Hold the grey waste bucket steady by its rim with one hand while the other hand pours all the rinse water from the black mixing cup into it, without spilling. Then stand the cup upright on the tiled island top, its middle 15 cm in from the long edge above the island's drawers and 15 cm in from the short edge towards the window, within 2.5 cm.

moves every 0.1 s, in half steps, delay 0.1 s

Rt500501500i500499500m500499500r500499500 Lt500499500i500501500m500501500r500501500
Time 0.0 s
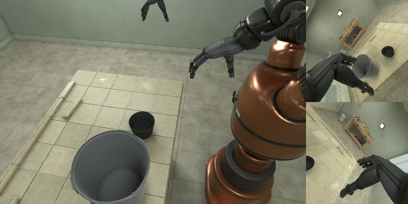C547 R498599462500600500402500520081t513490603i518589604m503589605r489590602e599544465 L535588358500600500598500480081t513510603i518411604m503411605r489410602e635536343

R499506496t500511501i500488501m500488500r500488500 L496502498t500489501i500512501m500512500r500512500
R498516487500496503500i500486501 L490508493i500514501
R495536474499490506500t500514501i500487501m500488500r500489500 L477516482501502502500t500486501i500513501m500512500r500512500
R494558462499482506500t500512500i500489500m500488500r500489500 L462526473502504506500t500488500i500511500m500512500r500512500
R492568456499472508500t500512500i500489500m500488500r500488500 L451536464503504508500t500497500i500500499m500501500r500507500
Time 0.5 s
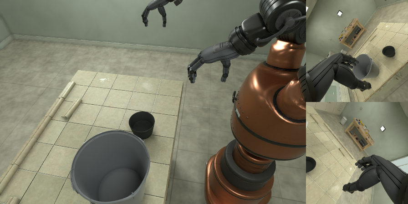C547 R497605457497600500401498514060t513503605i518574606m503577605r490577602e598544465 L532591355499600501598501479060t513497605i518426606m503423605r489423602e633536343

R492568456497466510500t500511500i500490500m500488500r500489500 L445542459503506508500t500488500i500507500m500504500r500507500
R497564460497466510500t501512499i500495499m500497499 L441546457503508510500t500496500i500504500m500505500r500504500
R501558464496466511500t500503500i500497500m500496500r500496500 L438548457501508512500m500505500
R499556466494464509500t500505499i500495499m500497499 L438552457504508512500t500499500m500505500r500502500
R497558470494464509500t501516496i500488498m500492499 L441552457504508512500t501486498i500508499m500503499
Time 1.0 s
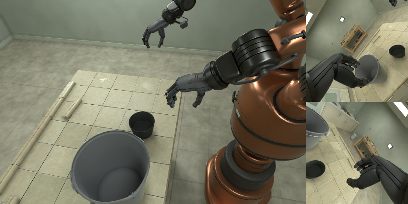C547 R496623446489599495402489483035t513517604i518563605m503565605r490565602e594548469 L515603344491599504596510473044t513489605i518433606m503431605r490432602e617536341

R496560471494466509500t500499500i500501500m500499500 L442554456502508513500t500499500i500502500m500501500
R497564470494466509500 L443556457504510515500t500502500i500499500m500501500
R496568465492466513500t499490502i500507501 L446560461504510515500
R497576462491468514500 L448564461504508515500
R497586462491474514500 L454568465505508514500
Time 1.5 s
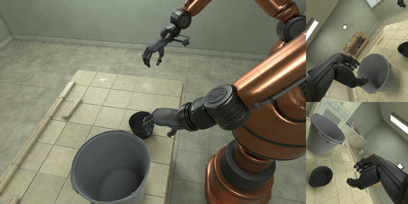C547 R494641436482597485415477453034t513516604i518563605m503563605r490564602e585563484 L499620333480597509591522466041t513487605i518434605m504433605r490433602e595543340

R495594464489482516500 L459572468505510514500
R496600465489490516500 L467574472504508512500
R499602468490500517500 L474576475503508510500
R501602472492508516500 L478580481503508510500
R502600476494514515500 L482584486503506510500
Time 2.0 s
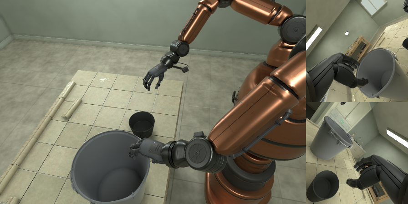C547 R493668427470592474424461448035t513515605i518563605m503563605r490564602e574587490 L489640325470594515585533459042t513488605i518434605m504434605r490433602e579558332

R502602483495514514500 L487580490
R503604488497512512500 L494572495
R502600493499510508500 L497556500501500502500
R500594497499506506500 L498536501
R502576499 L501518502
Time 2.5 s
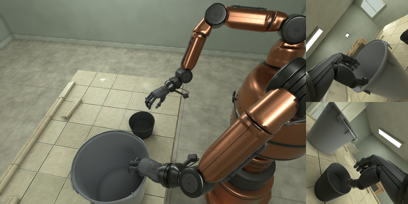C547 R493696423458587475424451457035t513515605i518563605m503563605r490564602e566608482 L486660323467593517583537458042t513488605i518434605m504434605r490433602e570573326

R502550499 L503506500
R502526499501500502500
hold
hold
hold
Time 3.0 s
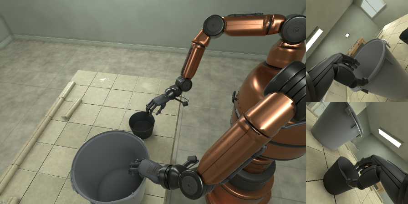C547 R493706422457587476424450458035t513515605i518563605m503563605r490564602e566620480 L486661323467593517583537458042t513488605i518434605m504434605r490433602e570575325

hold
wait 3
R497520500t500506500i500495500m500496500r500495500 L497520500t500495500i500505500m500505500r500505500
R496540498 L496540501
R498548497m500495500r500495500 L496548501t500495500i500505500m500505500r500505500
R498546497t500505500i500495500m500495500r500494500 L497546500t500496500i500505500m500505500r500505500
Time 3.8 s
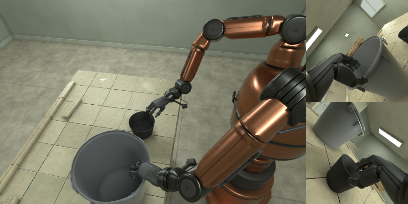C547 R492711422457587476424450458027t513520605i518559605m503560605r490560602e566624479 L485667323467593517583537458034t513484605i518438605m504438605r490437602e568578324

R499536498t500504500m500496500r500495500 L498536501t500496500i500505500m500505500r500505500
R500522500t500504500i500495500m500495500r500494500 L501522502t500496500i500505500m500505500r500505500
Rt500504500i500495500m500495500r500494500 L500508500t500495500i500505500m500505500r500505500
R500502500t500505500i500495500m500495500r500494500 Lt500495500i500505500m500505500r500505500
R500500500t500505500i500495500m500495500r500494500 Lt500495500i500505500m500505500r500505500
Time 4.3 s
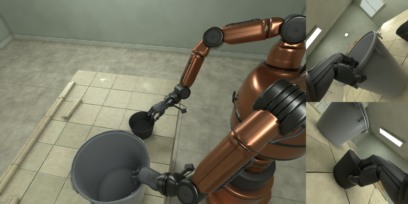C547 R492718422457587476424450458014t513526605i518552605m503552605r490551602e567632477 L485674323467593517583537458021t513479605i518445605m504445605r490444602e566584323

Rt500505500i500495500m500495500r500494500 Lt500495500i500505500m500505500r500505500
Rt500505500i500495500m500495500r500494500 Lt500495500i500506500m500505500r500505500
Rt500505500i500495500m500495500r500499499 Lt500495500i500506500m500505500r500506500
Rt500505500i500494500m500495500 Lt500495500i500506500m500505500r500506500
Rt500506498i500497499m500499499r500497499 Lt499495500i500506500m500505500r500506500
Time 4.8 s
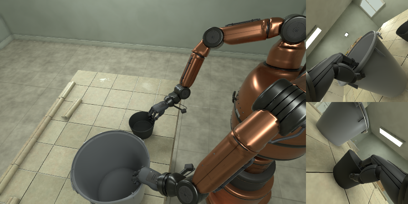C547 R492718422457587476424450458002t513531605i518546606m503545605r489547603e567633476 L485674323467593517583537458007t513472605i518453606m504452605r490452602e566584323

Rt502516493i499491496m500497498r501497499 Lt499500500m500505500r500505500
Rt503523489i499486493m500497497 L501500502t501488496i499506497m500502498r500503499
Rt503524489i499489494m500496498r501497499 Lt503477490i499511494m500504497r501505498
Rt503525490i499490495m501494498 Lt504468483i499515491m500506495r501506497
Rt502523490 Lt504471484i499514492
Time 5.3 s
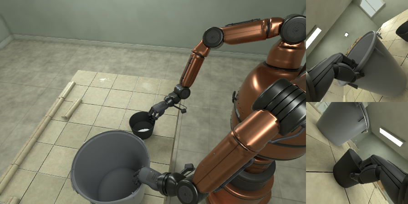C547 R492719422457587476424451458000t513533604i519544605m503544604r490546603e567632476 L485674323467593517583537458000t513469604i517458605m503456605r489455603e566584323

Rt502524490i498486494m501492497r500496498 Lt504471485i499516492m501508496
Rt502522491i498486494 Lt504472486r501507497
Rt502522490m500493496
Rr500497499
L500496497
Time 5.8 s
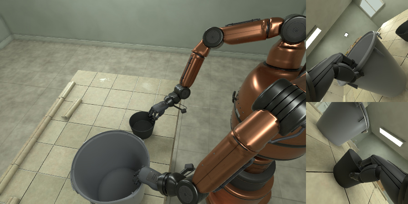C547 R492719422457587476424451458000t514532605i522543605m504543605r490546602e567632476 L485674323467593517583537458000t512468604i517458605m504456605r489455603e566584323

hold
hold
L501498502
hold
R502492499
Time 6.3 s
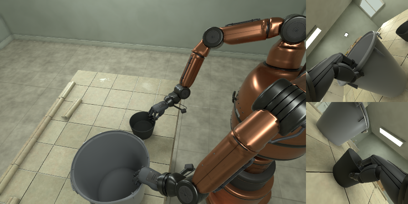C547 R492719422457587476424451458000t515532605i523542605m504543604r489546603e567632476 L485674323467593517583537458000t512468604i517458605m504456605r489455603e566584323

R502482499
R500462500t501526488i494487494r501496498
R500440497t501525489 L502498499
R499420496t501527487i495486493r501495498
R498410491t503529485i499483492m500492496r500498499
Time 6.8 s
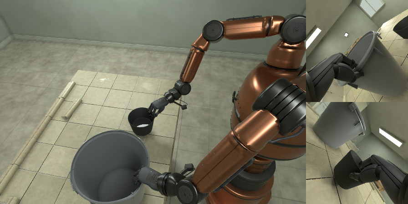C547 R492709421457587476424451458000t513533605i516544606m504543604r490544602e566625478 L485674323467593517583537458000t512468604i517458605m504456605r489455603e566584323

R498404487t503531483i500482491m500492495 Lr501508496
R494400485
R488400481m500491495
R488402477i499481490
R487406472
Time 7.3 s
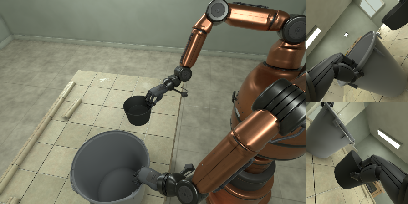C547 R489682417457587476424451458000t514534604i517544606m504543605r490544602e566602478 L485674323467593517583537458000t512468604i517458605m504456605r488455603e566584323

R483408468
R481410462
R478412454502498503500
R477420445505498504500
R472428436509500506500
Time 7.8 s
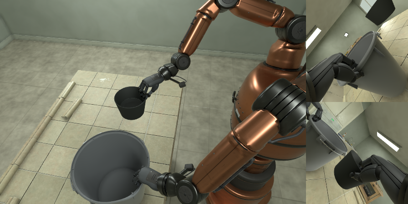C547 R484658406456587477425451456000t514534604i517544605m504543605r490544602e568584469 L485674323467593517583537458000t512468604i517458605m504456605r488455603e566584323

R469440428512500506500
R466452421513500508500
R465468419516500508500
R461482417517500510500
R464492425517500510500t502530484m500490494r500499500
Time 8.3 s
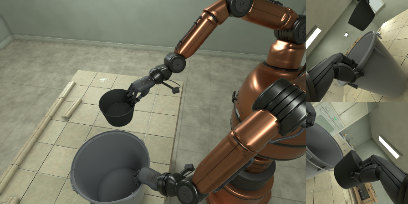C547 R474646386452587488427453450000t514534604i518544605m504543605r490545602e570578444 L485674323467593517583537458000t512468604i517458605m504456605r488455603e566584323

R471496437516500508500
R478498454510502507500
R487496470506502505500
R494496482505500504500
R498496494
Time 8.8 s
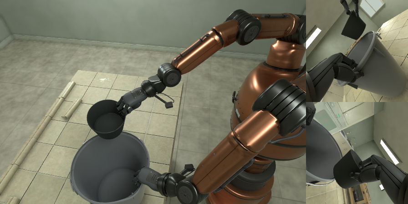C547 R467645372448585497430455445000t514534605i518544605m504543605r490545602e573590420 L485674323467593517583537458000t512468604i517458605m504456605r488455603e566584323

Lt504472486i499515492m500507496r502509496
Rm500489493r500497499
hold
Li498514493
R502496499500500503500
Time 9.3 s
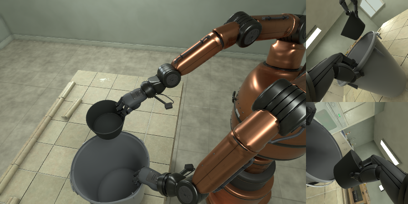C547 R467645371448585498430455444000t514534605i518544605m503543605r489545602e573591419 L485674323467593517583537458000t513468604i519458605m504456605r489455603e566584323

R499496496504498505500
R498496491509494508500
R493496488516490511500
R488496484521486514500
R490498483526484518500
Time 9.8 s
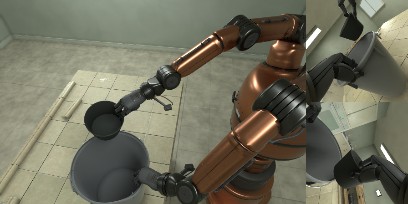C547 R466645369443582502436457436000t514534605i518544605m503543605r489545602e573594418 L485674323467593517583537458000t513468604i518458605m504456605r489455603e566584323

R491500484526484518500
R492500486524484519500
R492498489524484522500
R493498488524484522500
R494502489521484522500
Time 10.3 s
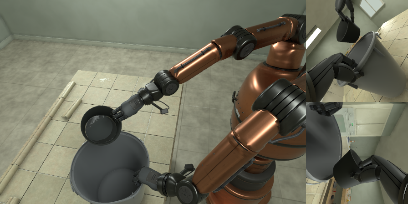C547 R462645366428568511455465418000t513534604i517544605m503543605r489545603e572603417 L485674323467593517583537458000t513468604i518458605m504456605r489455603e566584323

R494504492520484523500t501530484i499482491m502488493r501496499
R495502494518486521500
R498502497517488520500 Lr502510495
R499502496514490519500
R501504494514490519500t503529484m503487491r501494498
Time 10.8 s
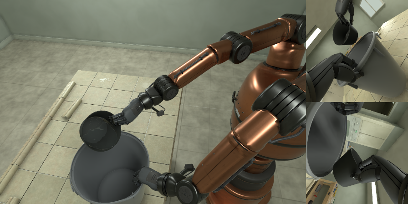C547 R460646364415551512472475407000t512534604i516543605m502544605r489546604e571608418 L485674323467593517583537458000t513468604i518458605m504456605r489455603e566584323

R501506494513490520500
R500506497513490520500
R500506497513492520500
R502506496513492520500
R505508494513490520500
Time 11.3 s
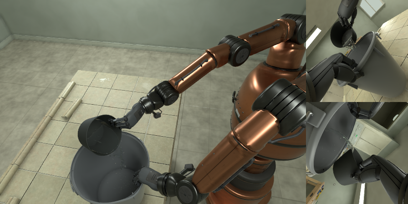C547 R460647362406533509484483403000t512534604i516543605m502544605r490546604e571612419 L485674323467593517583537458000t513468604i518458605m504456605r489455603e566584323

R506506495513492520500i500484492r500494497
R508508497511494522500
R509508496512494523500
R509508496512494523500
R509504496512494523500
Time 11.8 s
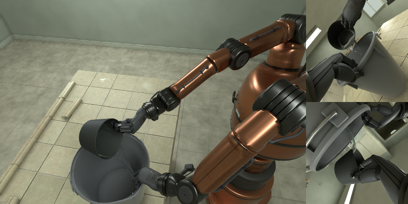C547 R461649361401512505494494400000t512534604i517543605m503543604r489545603e571615418 L485674323467593517583537458000t513468604i518458605m504456605r489455603e566584323

R512502496512494523500
R515498496515496526500
R518494497516498531500r501497499e502494496
R520492497516498531500e502496496
R520492497516500531500e505500494
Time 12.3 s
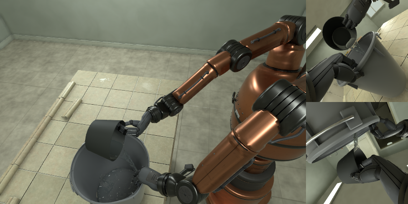C547 R465649360401487501498507400000t513534604i517543605m503542604r489543602e572616416 L485674323467593517583537458000t513468604i518458605m504456604r489455603e566585323

R520488497517500532500
R524504499517500530500 L503502500500500500500
R519492498511500524500
R514496499508500517500
hold
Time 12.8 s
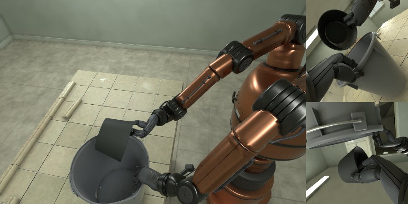C547 R471646359408462497495519402000t513534604i517543605m503542604r490543602e573616414 L485674323467593517582537457000t513468604i518458605m504456604r489456602e566584323

hold
Lm500506497r502510494
R501500502500500500500
hold
hold
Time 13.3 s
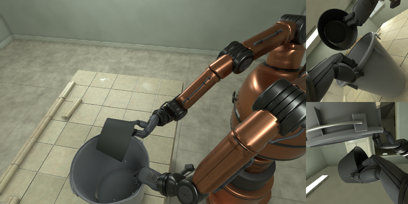C547 R471646359409460497494521402000t513534604i517543605m503542604r490543602e573616414 L485674323467593517582537457000t513468604i518458605m504456604r488456602e566584323

hold
hold
Rt501530485r500499500
hold
hold
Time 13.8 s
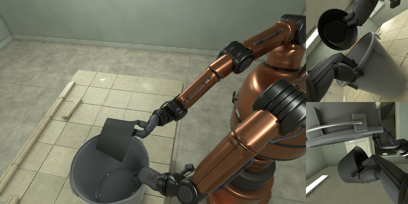C547 R471646359409460497494521402000t513534605i517543605m503542604r490543603e573616414 L485674323467593517582537457000t513468604i518458605m504456604r488456602e566584323

hold
hold
hold
hold
hold
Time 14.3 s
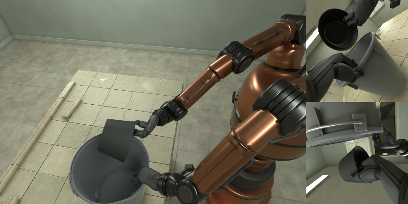C547 R471646359409460497494521402000t513533605i517543605m503542604r490543603e573616414 L485674323467593517582537457000t513468604i518458605m504456604r488456602e566584323

hold
hold
hold
hold
hold
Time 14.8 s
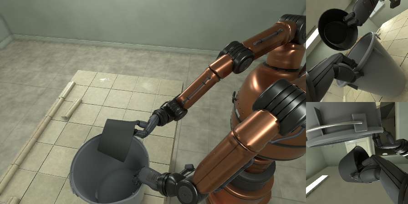C547 R471646359409460497494521402000t513533605i517543605m503542604r490543603e573616414 L485674323467593517582537457000t513468604i518458605m504456604r488456602e566584323

hold
hold
hold
Lr503511494
hold
